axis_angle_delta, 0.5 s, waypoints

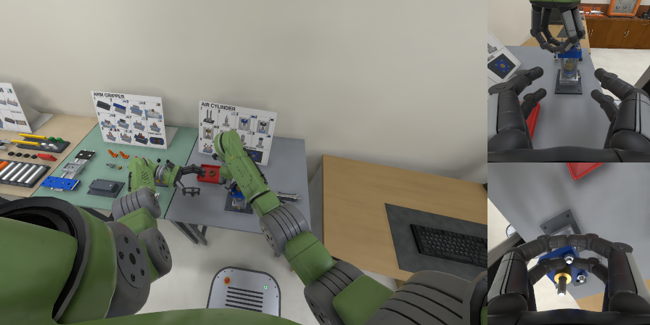R 490 121 150, 0 0 -100, 90 -44 0, 0, tips 18 -7 130, 18 6 130, -18 12 130, -18 -12 130. L 461 259 160, 0 -97 -26, -100 0 0, 72, tips 18 44 147, 18 -44 147, -18 -43 147, -18 44 146. Base. Camera 106 13 843, 58 8 -81, 14 -99 0

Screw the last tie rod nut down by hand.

right position: 0.6 -0.6 -0.1; rotation: 0.00 0.00 -1.00 24.2; thumb: 0.0 0.4 -0.3; index: 0.0 -0.9 -0.5; middle: 0.0 -0.9 -0.4; ring: 0.0 0.9 -0.4
left position: -0.1 0.0 0.0; rotation: 0.89 -0.28 0.36 0.4; gripper: 7.2; thumb: 0.0 0.0 0.0; index: 0.0 0.0 0.0; middle: 0.0 0.0 0.0; ring: 0.0 0.0 0.1
base: 0.0 0.0 0.0
